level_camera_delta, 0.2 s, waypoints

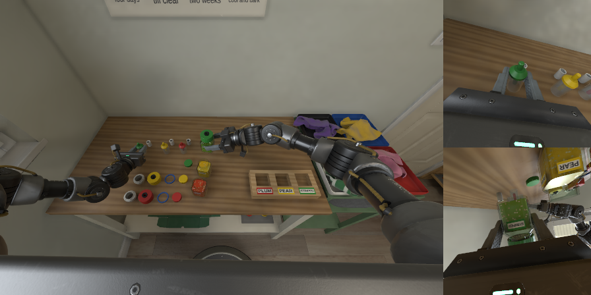R -53 562 471, -88 44 19, -21 0 -98, 58. L -404 634 497, 4 34 94, 100 -1 -4, 33. Base. Camera 679, 0 79 62, 100 0 0

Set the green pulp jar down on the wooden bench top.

R500499499500501500487 L500508500499500499517 B500500500
